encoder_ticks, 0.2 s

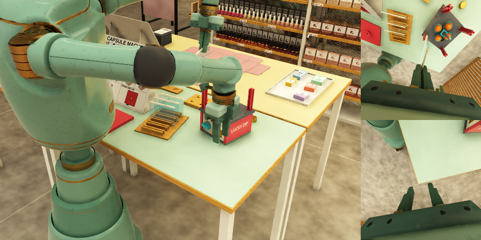R joints 99 24 -114 85 -106 81 -108, 507 -130 222, 0 0 -100, 61 80 0, 37. L joints 99 51 -88 100 143 -109 -29, 449 217 367, -11 -23 -97, 91 -41 -1, 3. Torso joints 415. Base. Camera 437 -1048 831, -5 85 -52, 100 5 0
3178,2320,748,3011,842,2974,823,37,3179,2623,1047,3184,3676,810,1721,3,415,0,0,2048

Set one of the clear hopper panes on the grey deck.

3178,2321,748,3011,843,2974,823,37,3189,2596,1032,3126,3629,864,1846,0,415,0,0,2048
